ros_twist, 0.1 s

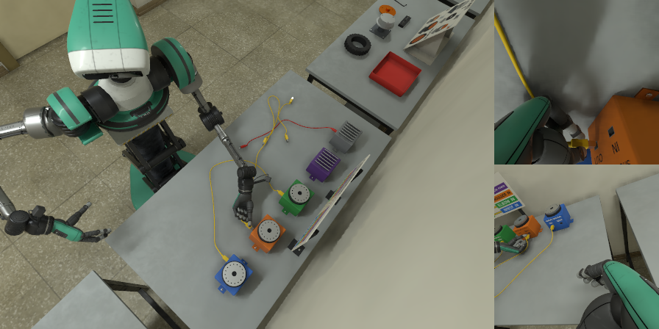R 328 -352 190, -14 81 -57, 96 -4 -29, 96, tips 15 -12 123, 21 106 124, 4 106 125, -13 107 122, -28 104 102. L 677 77 40, 85 -53 -6, 18 18 97, 1, tips 11 -34 125, 18 -55 127, 7 -45 63, -10 -43 56, -22 -42 51. Base. Camera 811 -189 1207, -27 34 -90, 66 74 9

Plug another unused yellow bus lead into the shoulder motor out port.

right_twist: {linear: {x: 0.000, y: 0.000, z: 0.000}, angular: {x: 0.00, y: 0.00, z: 0.00}}
right_gripper: {position: 0.096}
right_thumb: {thumb_x: 0.000, thumb_y: 0.000, thumb_z: 0.000}
right_index: {index_x: 0.000, index_y: 0.000, index_z: 0.000}
right_middle: {middle_x: 0.000, middle_y: 0.000, middle_z: 0.000}
right_ring: {ring_x: 0.000, ring_y: 0.000, ring_z: 0.000}
right_little: {little_x: 0.000, little_y: 0.000, little_z: 0.000}
left_twist: {linear: {x: 0.033, y: 0.007, z: 0.005}, angular: {x: 0.00, y: 0.00, z: 0.00}}
left_gripper: {position: 0.000}
left_thumb: {thumb_x: 0.000, thumb_y: 0.000, thumb_z: 0.000}
left_index: {index_x: 0.000, index_y: 0.000, index_z: 0.000}
left_middle: {middle_x: 0.000, middle_y: 0.000, middle_z: 0.000}
left_ring: {ring_x: 0.000, ring_y: 0.000, ring_z: 0.000}
left_little: {little_x: 0.000, little_y: 0.000, little_z: 0.000}
cmd_vel: {linear: {x: 0.000, y: 0.000}, angular: {z: 0.00}}
